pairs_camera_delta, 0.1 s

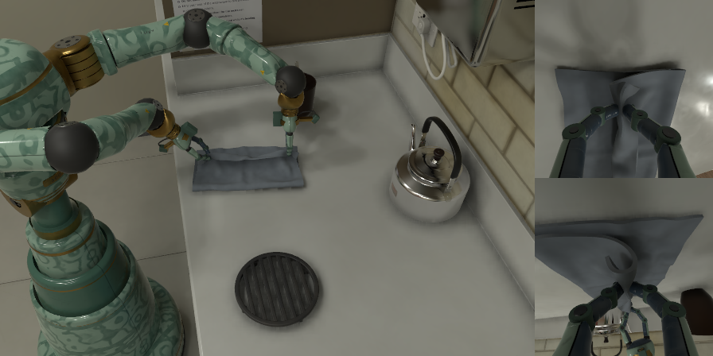R -138 -52 1182, 65 48 60, -5 -75 66, 2, tips 0 -4 98, 0 9 97. L 50 -63 1190, 1 82 57, 4 57 -82, 1, tips 0 4 97, 0 -8 97. Camera 868, 0 -69 -73

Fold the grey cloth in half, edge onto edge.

R: position x=-1 y=+0 z=+20 rotation rx=+0.0 ry=+0.0 rz=-0.1 grip=-1 thumb thumb_x=+0 thumb_y=+11 thumb_z=-5 index index_x=+0 index_y=-11 index_z=-4 | L: position x=-1 y=+1 z=+20 rotation rx=-0.4 ry=-0.1 rz=+0.2 grip=-1 thumb thumb_x=+0 thumb_y=-16 thumb_z=-9 index index_x=+0 index_y=+22 index_z=-12
